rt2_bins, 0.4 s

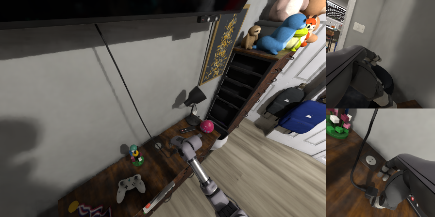R 503 -298 965, 0 -2 -100, 97 25 0, 51, tips 15 15 124, 23 80 126, 5 80 125, -11 40 66, -27 38 59. L 281 369 1049, 88 25 -40, 12 -94 -32, 96, tips 15 12 123, 26 -105 124, 5 -106 125, -16 -106 122, -40 -102 103. Base. Head -30 44. Camera 231 -41 1718, 62 -36 -69, -50 -87 0

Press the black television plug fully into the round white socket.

0 129 125 95 128 128 128 127 128 123 128 128 129 128 128 129 128 128 128 129 128 128 128 128 128 128 128 128 128 0 128 128 128 128 128 128 128 128 128 128 128 128 128 128 128 128 128 128 128 128
